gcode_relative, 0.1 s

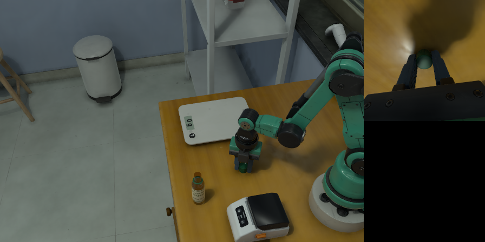R 200 -149 17, 0 0 -100, -89 45 0, 22. Camera 405 391 770, -6 -70 -71, -99 15 -6

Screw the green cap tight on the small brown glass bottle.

G91 G1 X0.3 Y-0.4 Z11.1 A0.0 B0.0 C0.0 S0.4
